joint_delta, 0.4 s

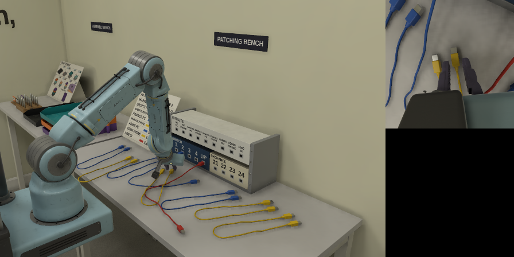R joints 1 52 12 118 -19 -23 -1, 581 130 782, 45 34 -83, 60 -80 0, 22. Torso joints 512. Base. Camera -251 -969 1446, 62 71 -33, 75 -66 0

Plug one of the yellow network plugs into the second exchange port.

R485523488487519484500500 B500500500
